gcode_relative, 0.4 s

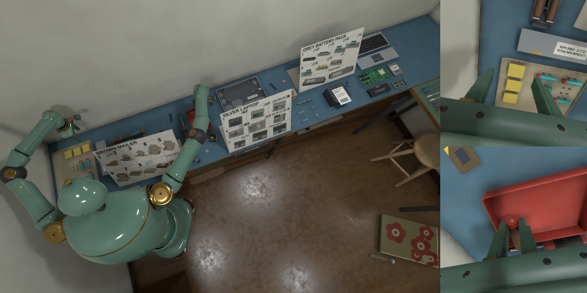R 572 -540 56, -1 20 -98, -100 -2 0, 17. L 607 155 169, 0 0 -100, -100 1 0, 61. Base. Camera -100 -482 1354, 29 -8 -95, -33 -94 -2

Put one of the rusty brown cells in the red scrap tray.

T1 G91 G1 X-0.4 Y-1.3 Z-5.0 A0.0 B0.0 C0.0 S9.5
